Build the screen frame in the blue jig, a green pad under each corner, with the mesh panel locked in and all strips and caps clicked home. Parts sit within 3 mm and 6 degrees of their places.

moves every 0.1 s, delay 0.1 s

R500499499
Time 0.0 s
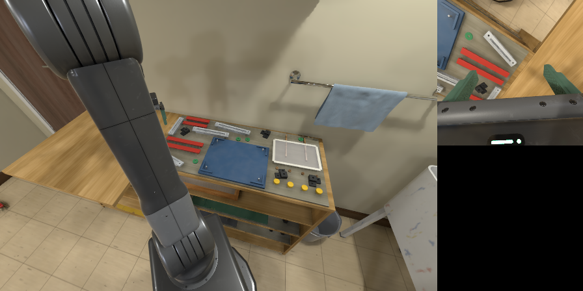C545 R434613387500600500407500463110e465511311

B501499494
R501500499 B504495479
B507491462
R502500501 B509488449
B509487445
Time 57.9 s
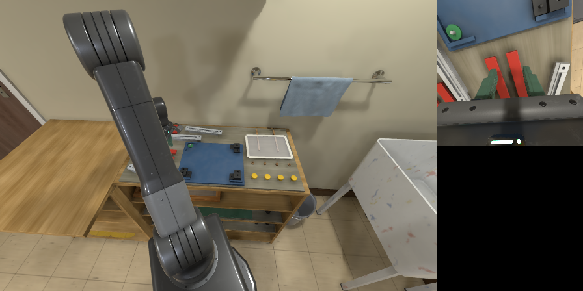C545 R440655399500600499474499403042e453526340

R459499546501511500500
R461501544501509501500
R464505541501508501500
R470509533500506500500
R477512524500503500500
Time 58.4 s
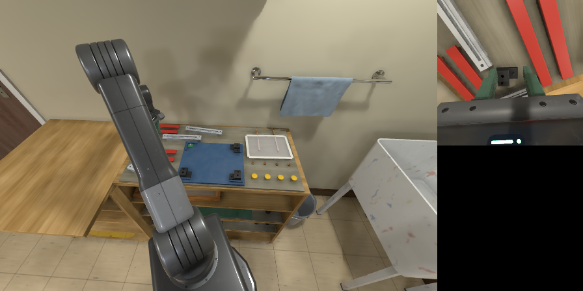C545 R419656424500600500456500410042e441541353

R488514514501501501500
R497512506
R501507501
hold
hold
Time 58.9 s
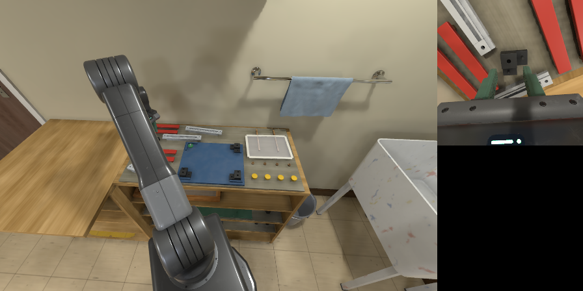C545 R412662431500600500453500412042e436550359

hold
hold
R500507500500501500500
R499515501
R499517501
R500513500
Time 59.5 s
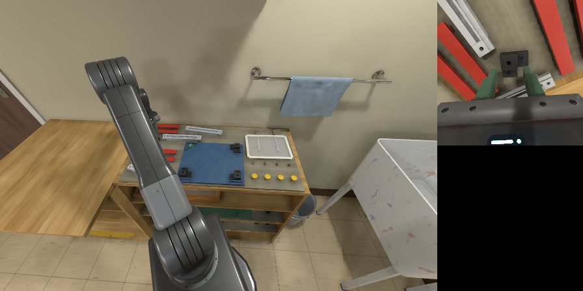C545 R412666431500600500453500412042e436552361

R501509500
R501508500500500500460
R501504500500500500460
R500500499500500500460
hold
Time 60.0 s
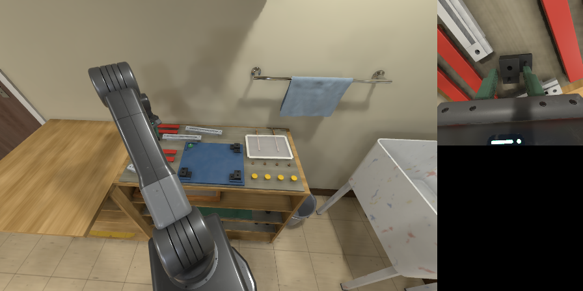C545 R412671432500600500453500412042e435555362

R501499499500500500461
hold
hold
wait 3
R501489499
R502477498500498500500
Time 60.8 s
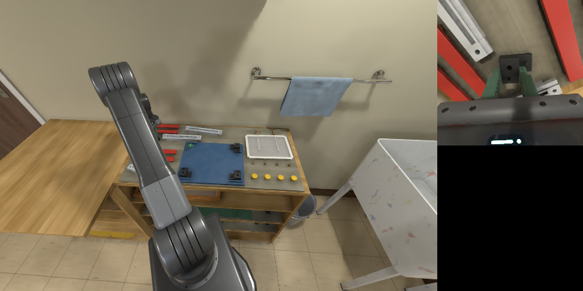C545 R412671432500600500453500412029e435555362

R508466496500489500500
R516464493500480500500
R525470490500472500500
R531481488500466500500
R532489488500463500500
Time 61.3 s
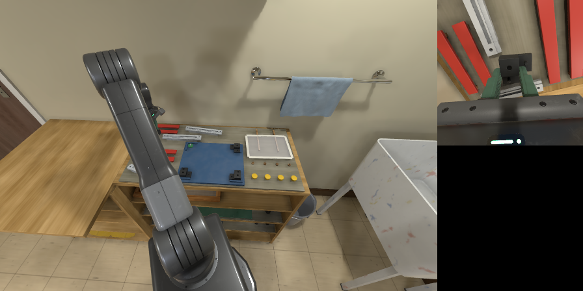C545 R418656429500600500478500402029e441544356

R532494489500463500500
R531497490500463499500
R530498491500463499500
R529499490500463499500
R529500490500463500500
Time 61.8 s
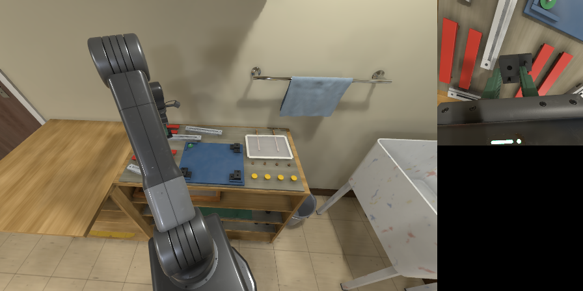C545 R435653424500600500546500411029e450536353

R530500488500462500500
R532500488500463500500
R536502487500463499500
R537505487500465499500
R534510488500471500500
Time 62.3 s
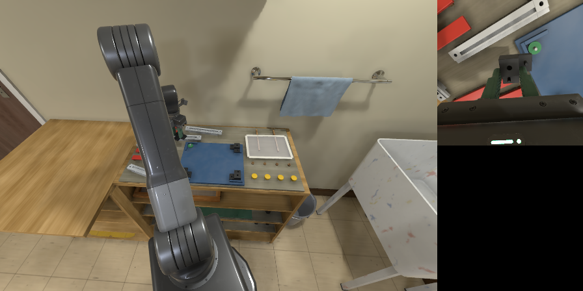C545 R452654419500600500593500462029e458531350

R529513490500479500500
R518514493500489500500
R507512496
R501507498
hold
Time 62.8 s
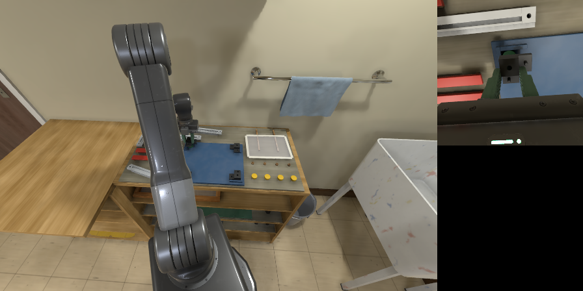C545 R464660414500600500600500494029e463532352

hold
R500499500500499500500
hold
R500502500
R500506500
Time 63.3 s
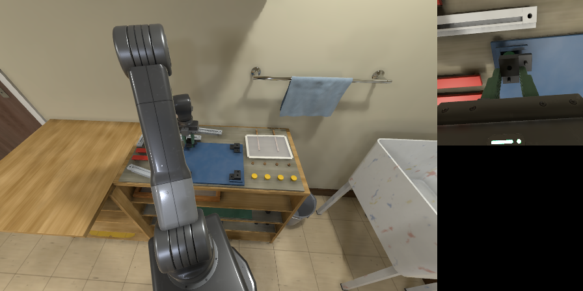C545 R464661414500600500600500494029e463532353

R500508500
R500507499
R500506499
R500506499
R500505499
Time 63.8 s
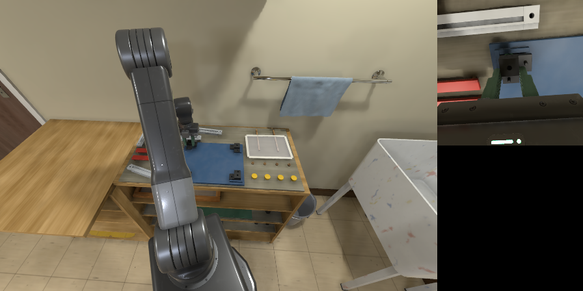C545 R464665415500600500600500494029e463534355

R500503499
R501502499
hold
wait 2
R500499499500500500515
R500499499500500500513
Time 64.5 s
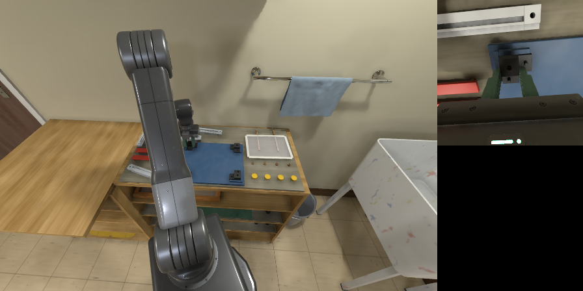C545 R464667414500600500600500494029e463535356

hold
hold
hold
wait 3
R499489500
R495478501
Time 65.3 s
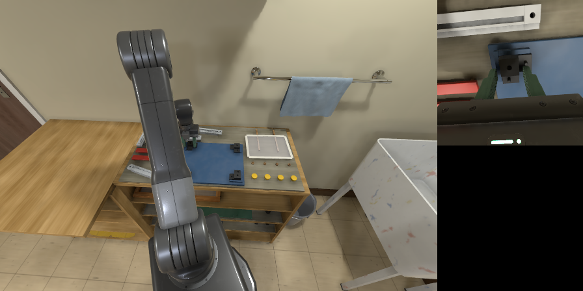C545 R464666414500600500600500494042e463535356

R484475505
R470480510
R454487517
R442493521
R438496522
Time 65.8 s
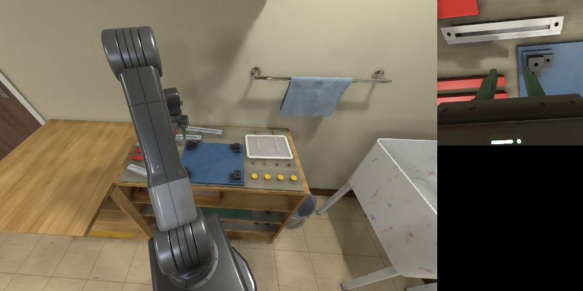C545 R448656421500600500600500494042e458533353

R439497523
R441499523
R442501523
R443501522
R445502521
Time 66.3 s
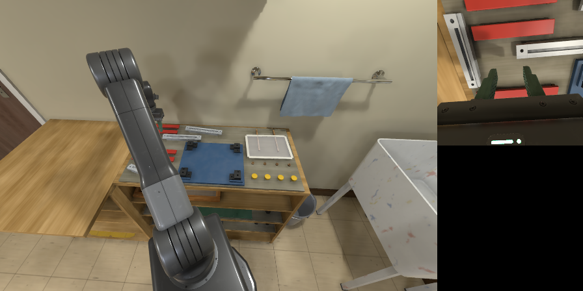C545 R415656433500600499600500494042e441545358

R453508517
R464513512
R479514507
R491513503
R498508500
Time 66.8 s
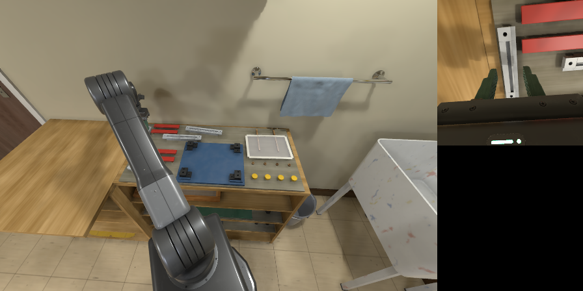C545 R396662440500600499600500494042e429561363

R501502499500501500500
hold
hold
hold
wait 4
R503506500
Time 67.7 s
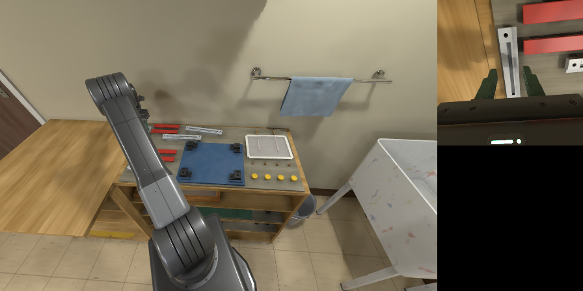C545 R395663440500600499600500493042e428563364

R504514501501499501500
R503516500
R501512499500500500500
R500509499
R500507499500500500460
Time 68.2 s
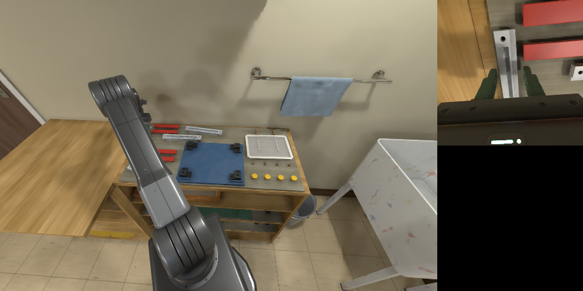C545 R396670441500600500600500494042e428565365

R500503499500500500460
R500500499500500500460
R500499500500500500463
hold
hold
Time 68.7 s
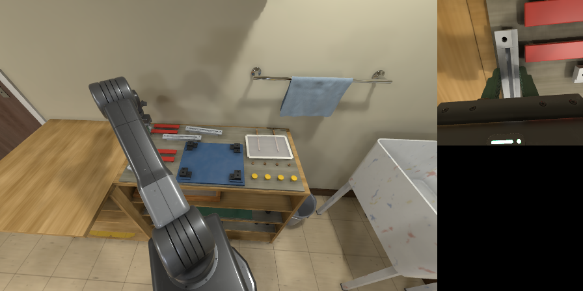C545 R396671441500600500600500494030e427567366

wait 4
R501488499
R502475499
R509465494
R519464486
R534470477499500500500
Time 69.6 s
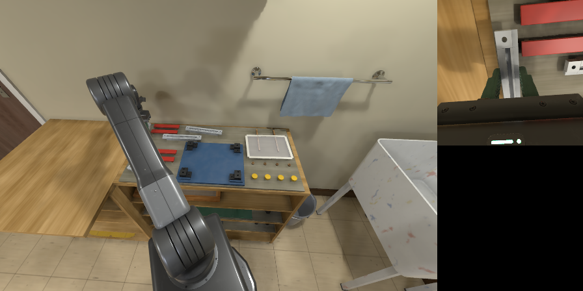C545 R397663440500600500600500494030e430561363

R546481470498500500500
R552489466498500500500
R553492463498500500500
R554495462498500500500
R555498462498500499500
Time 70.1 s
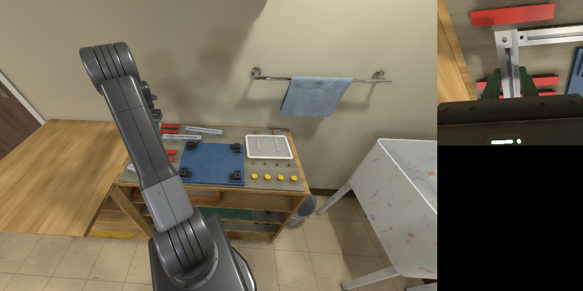C545 R421653424499600498600500494030e443539353

R556499463497500499500
R555500464
R553503465498500500500
R550507468
R540512474
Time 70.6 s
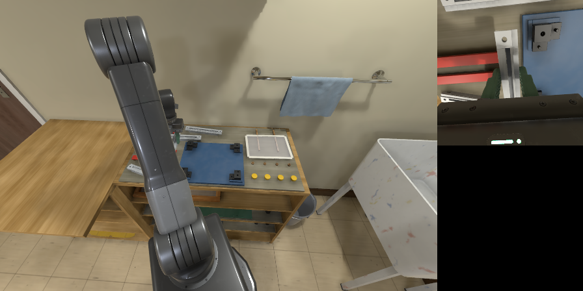C545 R450653405499600494600500494030e458527344

R528516481
R515517489
R505514496
R501507499
R500502499
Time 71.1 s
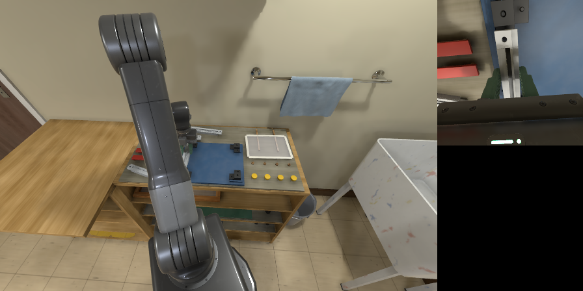C545 R463661396500600493600500494030e463527346

hold
hold
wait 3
R499499500
hold
hold
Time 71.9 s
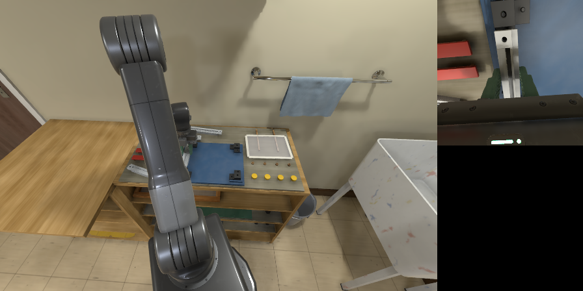C545 R463662397500600493600500494030e463527346

hold
R499504499499500500500
R499508499498500500500
R499507501
R500503503
R500502502
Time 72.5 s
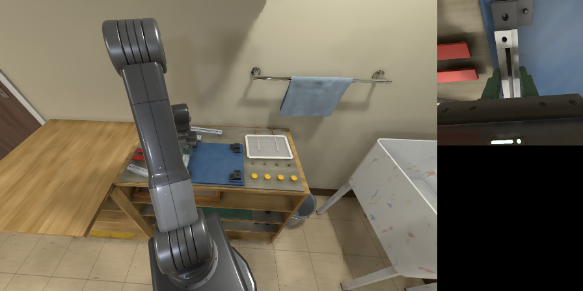C545 R463664397500600492600500494030e462529349

R500503500
R499503500502500500500
R499503500504500500500
R500502499504500500500
R500502499503500500500
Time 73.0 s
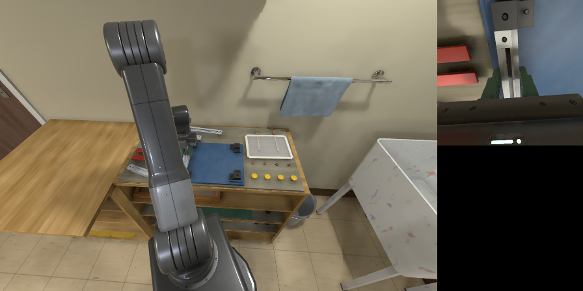C545 R462666397500600494600500494030e461530350

R501503499504500500500
R501504499504500500500
R501504499503500500500
hold
hold
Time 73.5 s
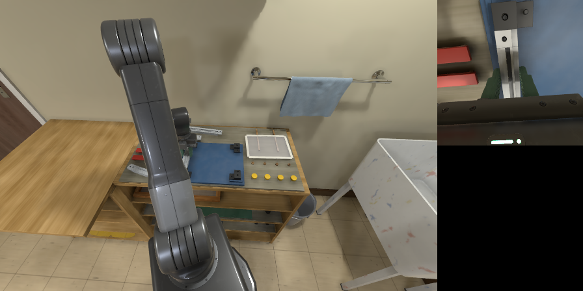C545 R462666398500600499600500494030e461529349

R501499498
R501494498
R501489497500500500500
R500487497499500501500
R500491498
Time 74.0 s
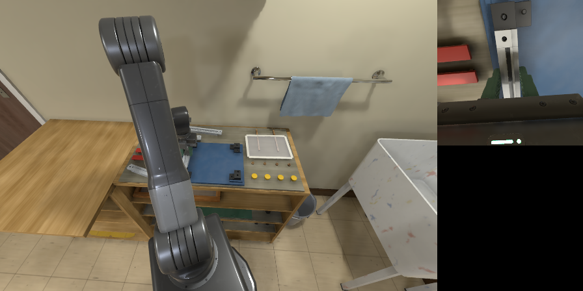C545 R463664397500600500600500494030e462527346

hold
hold
hold
R501504499499499500500
R501508500498499500500
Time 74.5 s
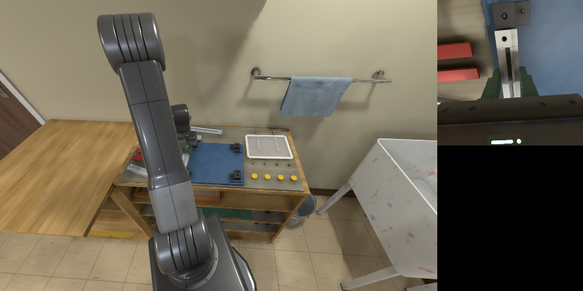C545 R463662397499600499600501493030e463526345

R500507501
R499504501
R500502501
R500502500501500500500
R500503500502501500500
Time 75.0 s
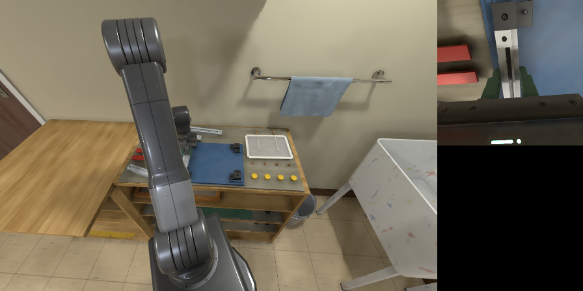C545 R463665397499600497600501494030e462529348

R500504500503501500500
R500503499504500500500
R500502498503500500500
R500501498503500500500
R500501499503500500500
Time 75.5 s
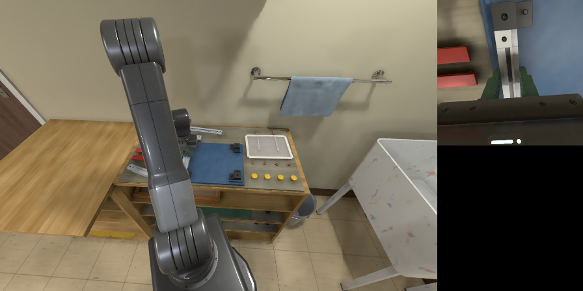C545 R463667397499600502600501494030e461529348

hold
R500500500501500500500
hold
hold
R500500499501500500515
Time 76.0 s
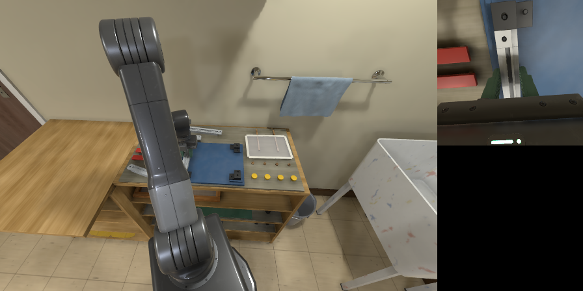C545 R463667397499600505600501494030e461528348

R500500499501500500510
hold
hold
hold
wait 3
R501489499
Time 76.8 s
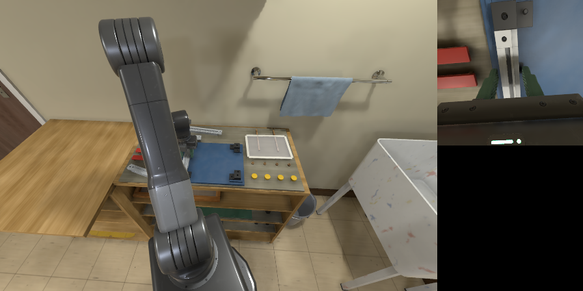C545 R462668397499600505600501494040e461528348

R501478500500501500500
R501475509500508500500
R501480520499518500500
R501488526499528500500
R501495527499535500500
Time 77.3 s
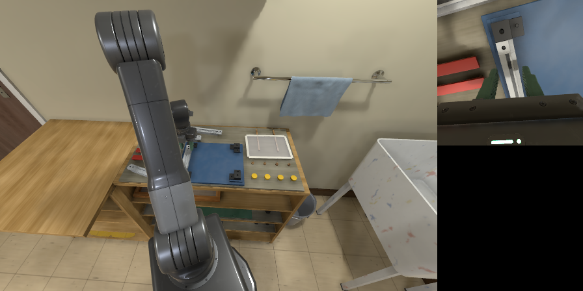C545 R463658403500600505597501475040e463525343

R501498526499538500500
R500499526499538501500
R500499525499538501500
R499500524499539501500
R500501524499539501500
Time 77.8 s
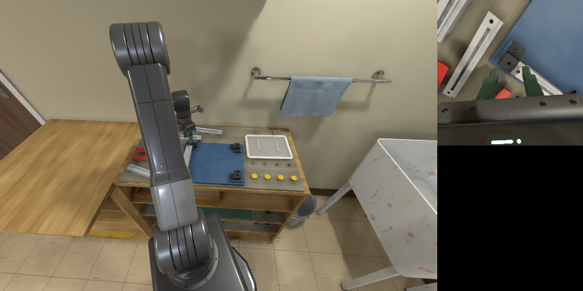C545 R463657418501600501557500418040e463531351

R501502525499538501500
R501505528500535501500
R500508529500530501500
R500511520500519501500
R500512509
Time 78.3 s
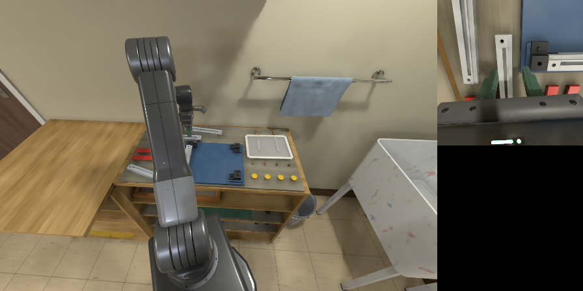C545 R464660432500600500497500400040e463540361

R500507502501501500500
hold
hold
hold
R500500500
R500504500
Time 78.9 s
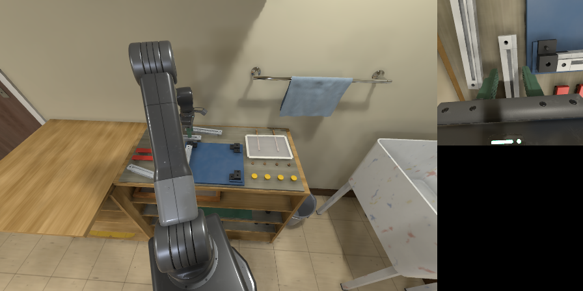C545 R464663433500600500495500400040e463543364

R501512499500501500500
R501516498
R501514499
R500510499
R500508499
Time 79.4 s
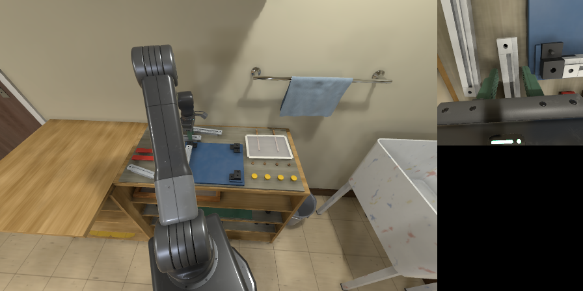C545 R464669433500600500494500400040e463546366

R500505499500500500461
hold
hold
hold
hold
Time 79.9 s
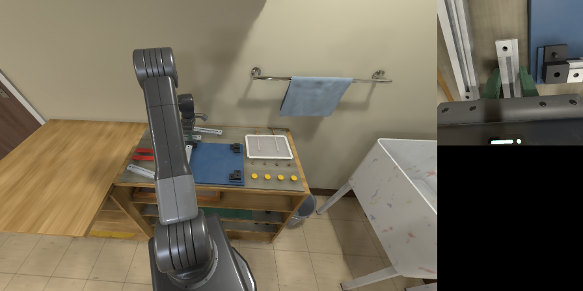C545 R464672434500600500494500400030e462547368

hold
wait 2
R500488500
R502476499
R508468496
R517467491
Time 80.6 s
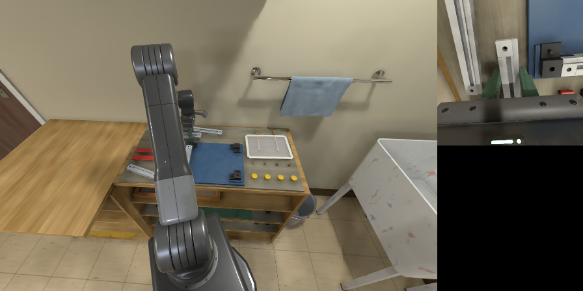C545 R465665433500600500494500400030e463545365

R530473486500500501500
R542482482500500502500
R551491478500500502500
R554496475500500502500
R554500474
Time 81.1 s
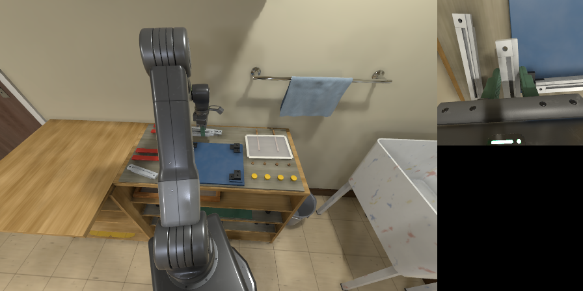C545 R486655425497600500494500400030e474534357

R551503475500500501500
R541507480
R530512486
R516514492500500500500
R507512497
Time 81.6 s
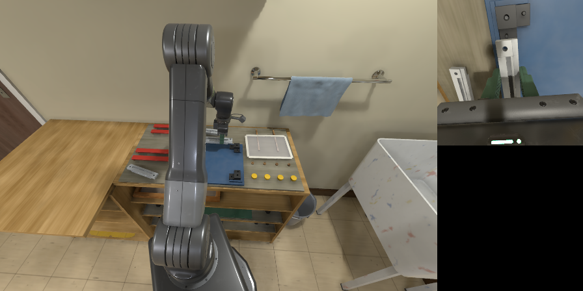C545 R508659415495600500494500400030e487532355

R501506498
hold
R499499499
hold
hold
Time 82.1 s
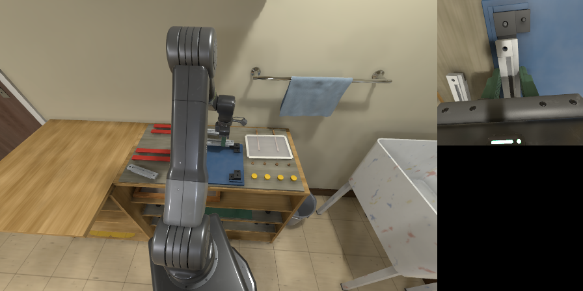C545 R509662415495600500494500400030e488534357

hold
hold
hold
R499499498
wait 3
R500504500500500501500
R502509500
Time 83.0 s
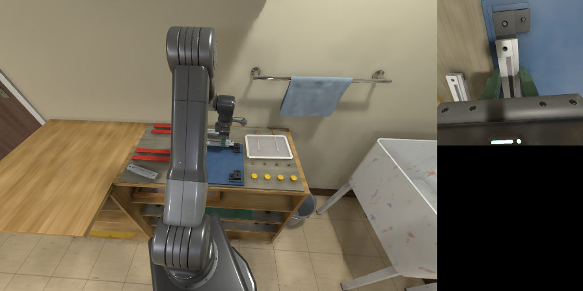C545 R509662414495600500494500400030e488534357

R503508499500500501500
R503503498
R501502498
R500503498
R500503499500500499500
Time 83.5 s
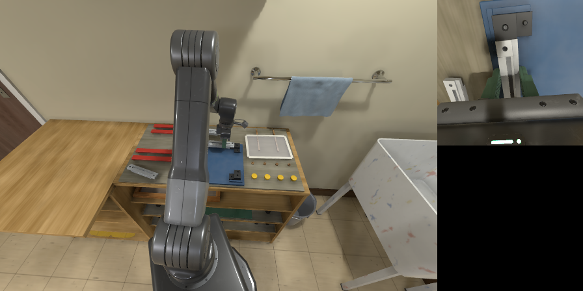C545 R510666415494600500494500400030e490536359

R500502499500500498500
R499501499500500497500
R498500498
R499500498500500498500
R500500499500500498500
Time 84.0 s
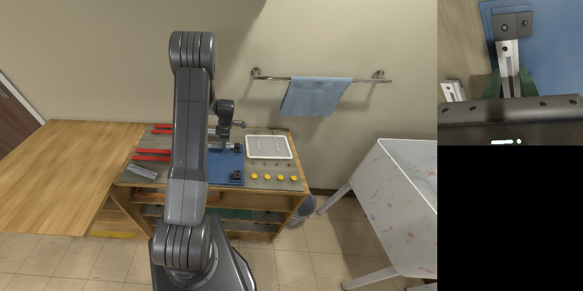C545 R509667414497600500494500400030e489536360

hold
R499500499
hold
hold
R500499499500500500500
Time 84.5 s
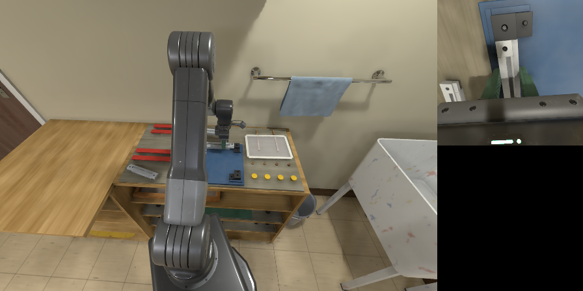C545 R509668414499600500494500400030e488537360

hold
hold
R499500499500500500515
R499500499500500500510
hold
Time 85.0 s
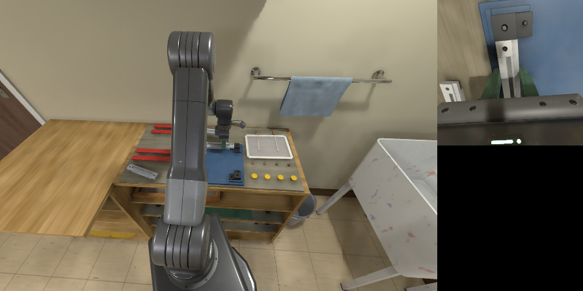C545 R509668414499600500494500400030e488537360

hold
hold
hold
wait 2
R500489499
R499480500
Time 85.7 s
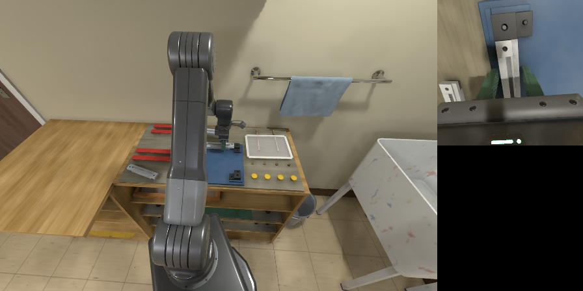C545 R509668414499600500494500400040e488537360

R496477507
R491481518500501500500
R484488532500504500500
R478494542500505500500
R475498547501506500500
